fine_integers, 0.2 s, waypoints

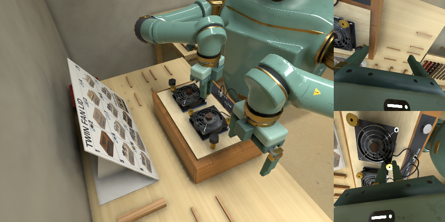R 389 -27 166, 0 0 -100, -100 -7 0, 17. L 514 210 202, 0 0 -100, 33 95 0, 110. Base. Camera 843 323 660, -44 -55 -71, -74 67 -6
38917,-2674,16600,-22957,21414,-15,1660,51391,20969,20224,5176,30973,2,11000,0,0,0

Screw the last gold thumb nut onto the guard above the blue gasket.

38681,-2470,16443,-11327,29341,34,0,51347,21078,20143,5219,30946,21,11000,-1,8,8
